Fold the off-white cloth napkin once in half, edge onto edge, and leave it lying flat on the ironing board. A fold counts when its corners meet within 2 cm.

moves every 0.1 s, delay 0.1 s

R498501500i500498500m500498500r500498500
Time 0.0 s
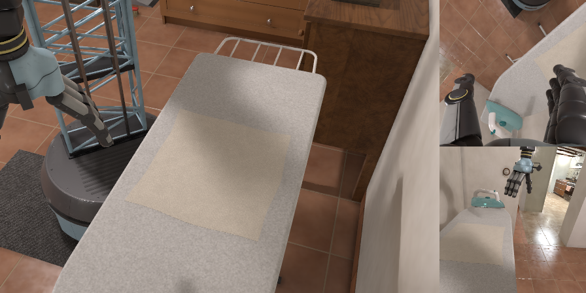C546 R425628372500600499589500545152t500408676i530590678m500590678r470590678e396493458

Ri500500499m500499500r500499500
Ri500500499m500484505r500484505
Ri500498500m500484505r500484505
Ri500497500m500484505r500484505
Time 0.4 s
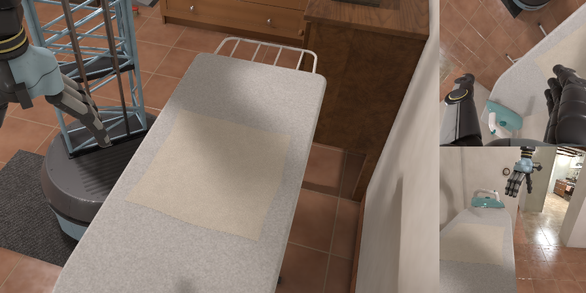C546 R425628372500600499589500545152t500408676i530589678m500583681r470583681e396492458

Ri500496500m500484503r500484503
Ri500497500m500484503r500484503
Rm500484502r500484502
Rm500484501r500484501
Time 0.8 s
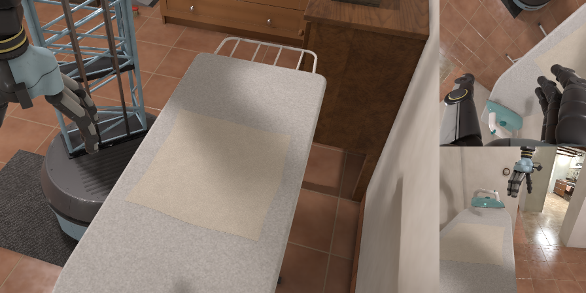C546 R425628372500600499589500545132t500407676i530585678m500563685r470563685e396492458

Rm500484501r500484501
Rm500484500r500484500
Rm500484499r500484499
Rm500484499r500484499
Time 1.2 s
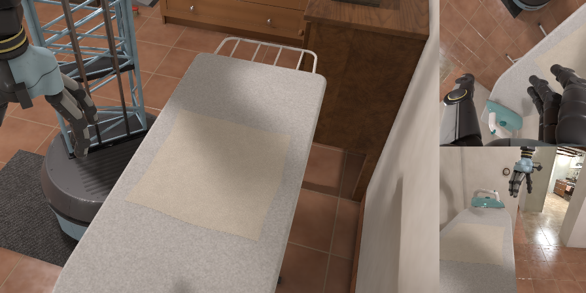C546 R425628372500600499589500545113t500407676i530584678m500544686r470544686e396492458

Rm500484498r500484498
Rm500484497r500484497
Rm500484497r500484497
R499502497m500485496r500485496
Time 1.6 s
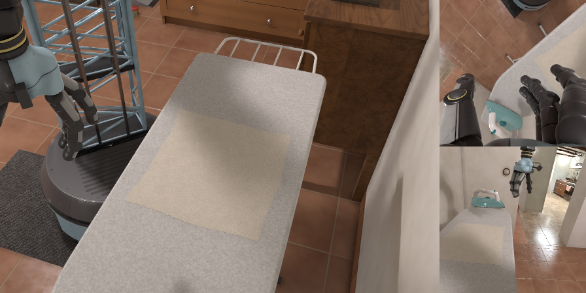C546 R425628372500600499589500545094t500407676i530584678m500525683r470525683e396492458

R499503497m500485495r500485495
Rm500485495r500485495
Rm500487494r500485494
Rm500490495r500486493
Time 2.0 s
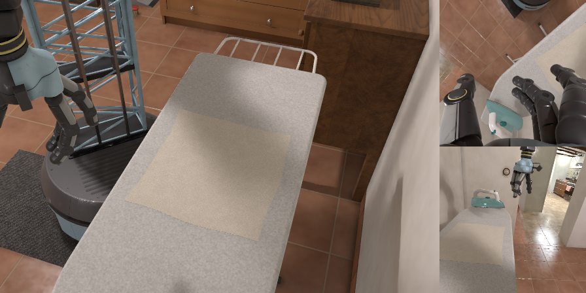C546 R425628371500600500589500545077t500407676i530584678m500507678r470507678e396493458

R500501500500501500500m500494496r500486493
R502502503500506499500m500495496r500487492
R505504507501513499500m500496496r500487492
R508506511501521499500m500496496r500491493
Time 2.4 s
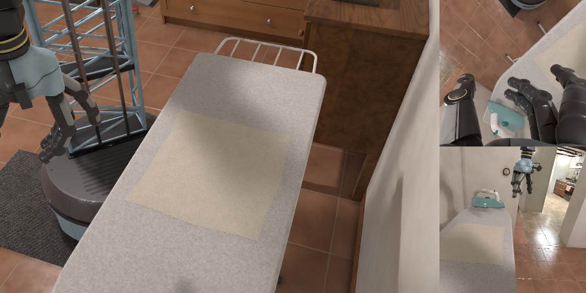C546 R426628373501600499592500539068t500407676i530584678m500498673r470491669e397492459

R512508515502527499500m500497496r500493494
R513509518502530499500m500497496r500496495
R512510518502530499500m500497496r500497495
R512510517502529499500m500497496r500497496
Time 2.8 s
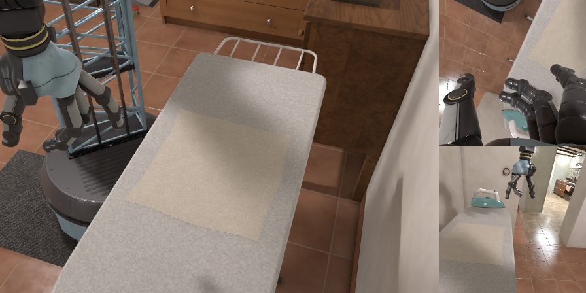C546 R431631380502600501600498498064t500407676i530584678m500494667r470482662e402490461

R512511517502529499500m500497496r500498496
R513512517501530499500m500497495r500498495
R512512517501530499500m500497496r500498496
R511512518502529499500m500497495r500498495
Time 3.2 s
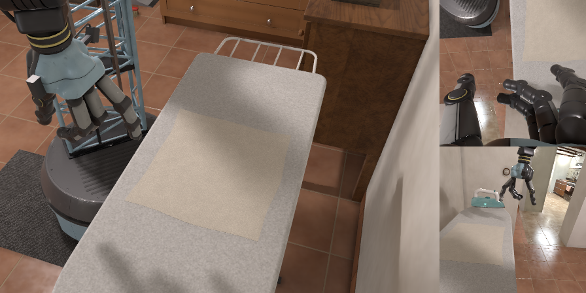C546 R437636388504600501589497454060t500407676i530584678m500490662r470479656e408489465

R512513517502529499500r500498495
R513514517502529499500r500498495
R512514518502529498500r500498495
R512513517501530498500r500498495
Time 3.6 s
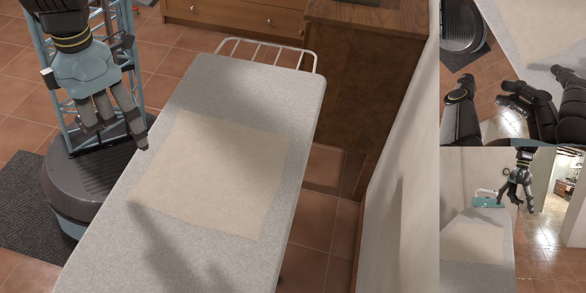C546 R443641396506600501560497420058t500407676i530584678m500488658r470477650e415488467

R512513517501530499500r500499495
R513514518502529499500r500499495
R512515518502529499500r500499495e539498522
R511515517502530499500r500499495e541499523
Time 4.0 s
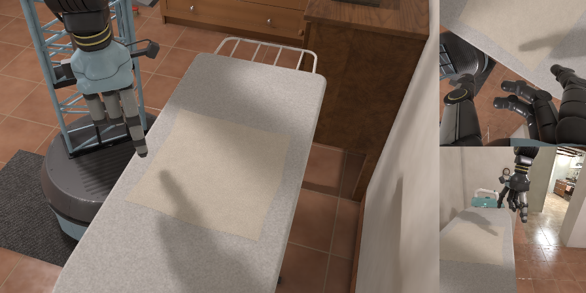C546 R449646404508600499517498402058t500407676i530584678m500488658r470475644e421488470

R512516518502529499500r500499495
R512516518501529499500r500499495
R511515517501528499500r500499495
R509513514501523499500r500499495
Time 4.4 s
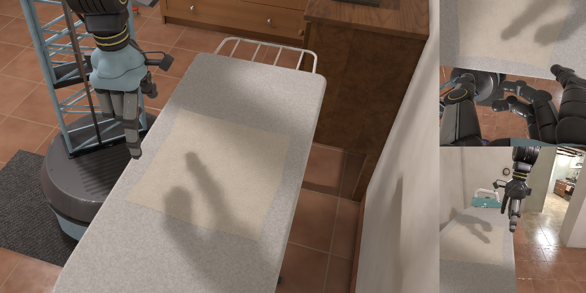C546 R455652413509600497472500404058t500407676i530584678m500488658r470474638e429488474

R506511509501516499500r500500495
R502507504501508500500r500500495
Rr500500495
R499502499500500500500r500500495
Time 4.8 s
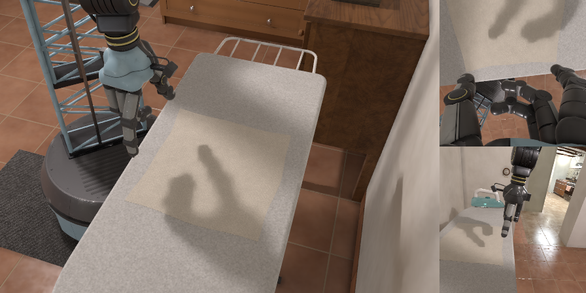C546 R457655416509600496453501412058t500407676i530584678m500488658r470473632e434489475

Rr500500495
R501504498501500501500r500500495
R515510494503500505500r500501495e545512515
R530517490504500509500r500501495e563524514
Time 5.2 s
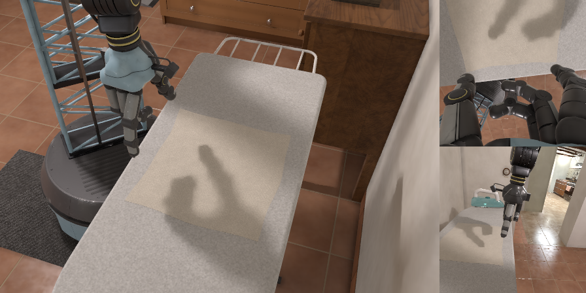C546 R458655416508600497452501412058t500407676i530584678m500488658r470473626e435489475

R538523488503500507500r500501495
R537525488r500501496
R530525490
R524526491
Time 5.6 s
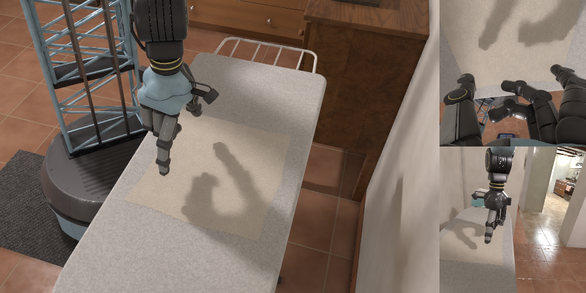C546 R474664411500600500452500412058t500407676i530584678m500488658r470475620e451500472

R516525494
R507522497
R501518498
R499516499
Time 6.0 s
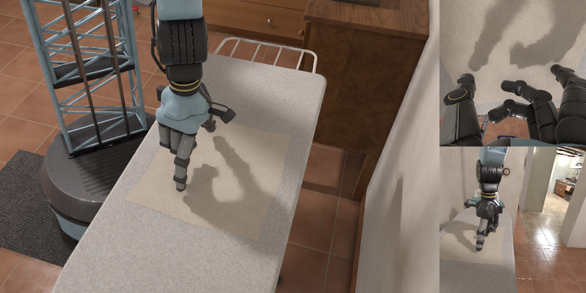C546 R480674409500600500452500412058t500407676i530584678m500488658r470475619e457508468

R498510499
hold
R498505500
hold
hold
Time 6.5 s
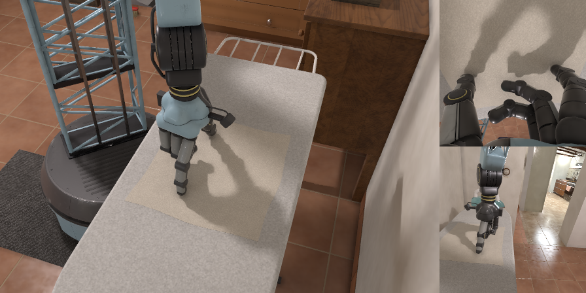C546 R480676409501600500452500412058t500407676i530584678m500488658r470475619e457510465

R494506501
R489507502
R483507504500499501500
R478507506
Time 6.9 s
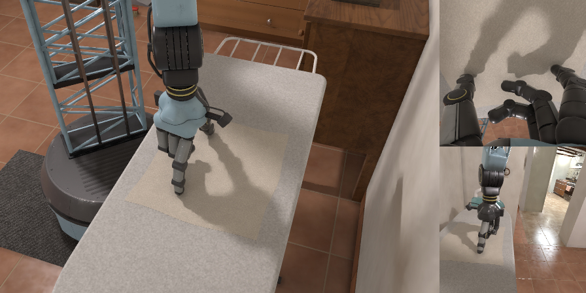C546 R478676409501600499453500412059t500405675i530584678m500488658r470475619e456509465

R476507507i500500501
R475507506500499501500
R475507507501498501500
R475507507i500501501
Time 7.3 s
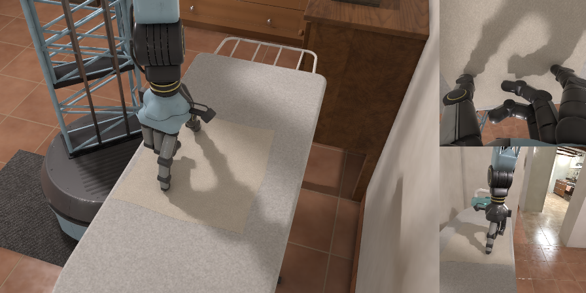C546 R470676412501600499454500411060t500405675i530584678m500488658r470475619e451507463

R475507507501499502500
R475507506i500501500
R475507507
R476507506i500502498
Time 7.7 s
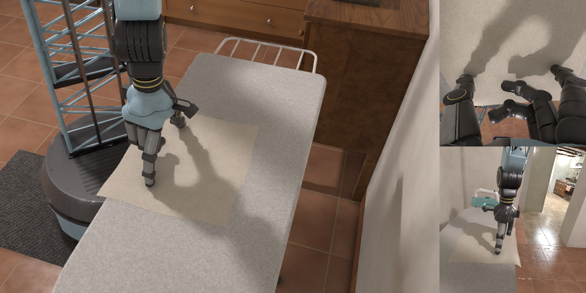C546 R461676415501600499455499411060t500405675i530584679m500488658r470475619e445504462

R479507506i500504497
R483507504i500505496
R489507503i500502499
Ri500499501
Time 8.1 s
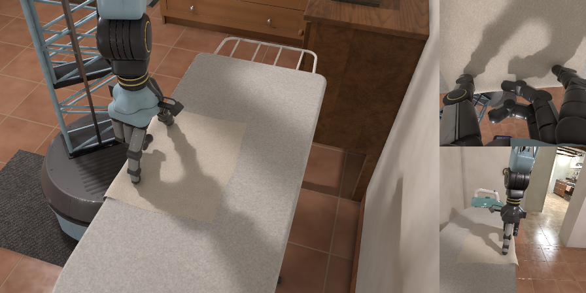C546 R455676417501600500455500411060t500405675i530587676m500488658r470475619e440503460

hold
hold
hold
Ri500498501
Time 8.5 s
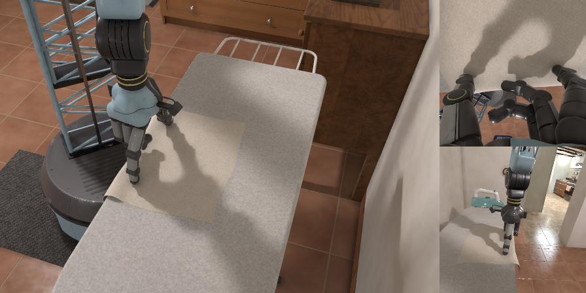C546 R455676417501600500455500411060t500405675i530587677m500488658r470475619e440503460

hold
hold
hold
hold
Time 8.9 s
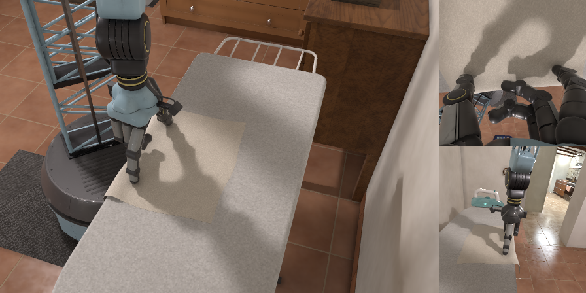C546 R455676417501600500455500411060t500405675i530587677m500488658r470475619e440503460

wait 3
Re525502515
Re518501511
Re516501510
R496507500e517501509
